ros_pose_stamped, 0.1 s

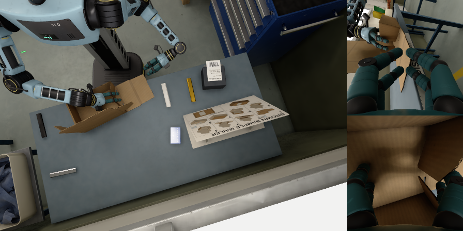R 350 122 37, -11 29 -95, -35 88 31, 112, tips 19 -66 132, 19 65 131, -19 65 131, -19 -66 131. L 172 337 25, 50 -84 -21, -24 10 -96, 4, tips 18 9 131, 19 -12 131, -19 -9 131, -19 9 131. Base. Camera 570 475 1110, -13 0 -99, 2 100 0
right_pose: {position: {x: 0.3504, y: 0.1225, z: 0.0368}, orientation: {x: 0.187, y: -0.969, z: -0.156, w: 0.029}}
right_gripper: {position: 0.1117}
right_thumb: {thumb_x: 0.0187, thumb_y: -0.0655, thumb_z: 0.1317}
right_index: {index_x: 0.0186, index_y: 0.0654, index_z: 0.1312}
right_middle: {middle_x: -0.0186, middle_y: 0.0652, middle_z: 0.1313}
right_ring: {ring_x: -0.0186, ring_y: -0.0655, ring_z: 0.1314}
left_pose: {position: {x: 0.1723, y: 0.3365, z: 0.0249}, orientation: {x: -0.265, y: 0.733, z: -0.616, w: 0.119}}
left_gripper: {position: 0.0041}
left_thumb: {thumb_x: 0.0184, thumb_y: 0.0087, thumb_z: 0.1310}
left_index: {index_x: 0.0186, index_y: -0.0115, index_z: 0.1308}
left_middle: {middle_x: -0.0186, middle_y: -0.0094, middle_z: 0.1310}
left_ring: {ring_x: -0.0186, ring_y: 0.0092, ring_z: 0.1309}
base: {forward: 0.0000, left: 0.0000, turn_left: 0.000}

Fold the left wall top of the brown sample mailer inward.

right_pose: {position: {x: 0.3503, y: 0.1216, z: 0.0338}, orientation: {x: 0.186, y: -0.969, z: -0.161, w: 0.030}}
right_thumb: {thumb_x: 0.0189, thumb_y: -0.0662, thumb_z: 0.1315}
right_index: {index_x: 0.0186, index_y: 0.0652, index_z: 0.1314}
right_ring: {ring_x: -0.0186, ring_y: -0.0660, ring_z: 0.1315}
left_pose: {position: {x: 0.1715, y: 0.3364, z: -0.0053}, orientation: {x: -0.207, y: 0.749, z: -0.609, w: 0.162}}
left_gripper: {position: 0.0000}
left_thumb: {thumb_x: 0.0184, thumb_y: 0.0051, thumb_z: 0.1309}
left_index: {index_x: 0.0186, index_y: -0.0095, index_z: 0.1313}
left_middle: {middle_x: -0.0186, middle_y: -0.0057, middle_z: 0.1310}
left_ring: {ring_x: -0.0186, ring_y: 0.0056, ring_z: 0.1309}
